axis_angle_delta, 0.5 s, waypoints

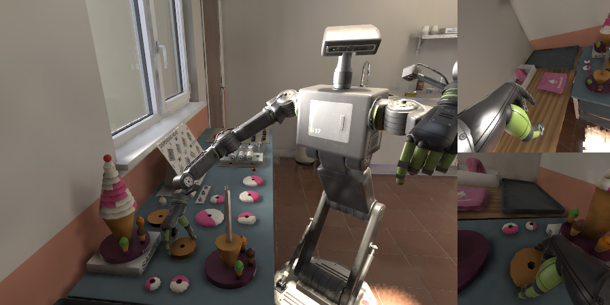R 654 -220 25, -2 44 -90, 100 7 1, 62, tips 15 -6 124, 15 99 125, 6 43 69, -10 40 61, -21 40 55. L 472 353 412, -1 -17 -98, -100 7 0, 27, tips 15 -18 124, 15 -76 125, 6 -43 74, -10 -41 66, -22 -39 60. Base. Camera 1046 465 648, -64 -69 -35, -72 69 -4

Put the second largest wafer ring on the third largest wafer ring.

right position: -0.1 0.3 2.1; rotation: -0.18 0.06 -0.98 0.2; gripper: 4.7; thumb: 0.0 1.7 0.2; index: 0.0 -1.6 0.2; middle: 0.0 0.0 -0.5; ring: 0.0 0.1 -0.4; little: -0.1 0.1 -0.3
left position: 0.0 0.0 0.0; rotation: 0.52 -0.85 -0.04 0.1; gripper: 2.7; thumb: 0.0 -0.1 0.0; index: 0.0 0.1 0.0; middle: 0.0 0.0 0.0; ring: 0.0 0.0 0.0; little: 0.0 0.0 0.0
base: 0.0 0.0 0.0
